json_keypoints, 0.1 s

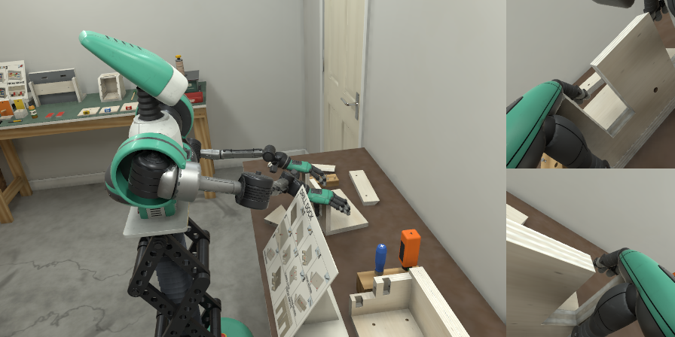R 565 78 76, 36 -8 -93, 90 -23 37, 96, tips 15 -12 123, 21 106 124, 4 106 125, -13 107 122, -28 104 102. L 528 278 77, 33 -9 -94, -91 23 -34, 96, tips 15 12 123, 21 -106 124, 4 -106 125, -12 -107 122, -28 -105 102. Base. Camera 224 -1152 971, 5 88 -48, 99 -10 -8
{"right": {"points": [522.5, 87.8, 188.1, 513.1, 91.6, 55.2, 617.7, 65.0, 97.6], "thumb": [15.0, -12.0, 123.1], "index": [21.1, 105.7, 124.2], "middle": [4.0, 106.2, 125.3], "ring": [-12.5, 106.7, 121.6], "little": [-28.1, 104.4, 102.2]}, "left": {"points": [489.3, 289.0, 189.9, 475.3, 291.7, 57.4, 581.3, 265.3, 96.4], "thumb": [15.4, 12.2, 122.7], "index": [20.8, -105.8, 124.2], "middle": [4.0, -106.4, 125.3], "ring": [-12.4, -107.0, 121.9], "little": [-28.0, -104.5, 102.1]}, "base": [0.0, 0.0, 0.000]}

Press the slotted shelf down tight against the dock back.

{"right": {"points": [523.8, 88.1, 192.9, 514.1, 92.1, 60.0, 618.8, 65.4, 102.2], "thumb": [14.9, -11.9, 123.1], "index": [21.1, 105.6, 124.3], "middle": [3.9, 106.2, 125.3], "ring": [-12.6, 106.7, 121.6]}, "left": {"points": [490.9, 289.5, 195.7, 476.2, 292.0, 63.3, 582.2, 265.7, 101.7], "thumb": [14.9, 13.0, 122.3], "index": [20.7, -105.7, 124.2], "ring": [-12.4, -107.1, 121.8], "little": [-28.0, -105.0, 102.1]}, "base": [0.1, 0.1, 0.000]}
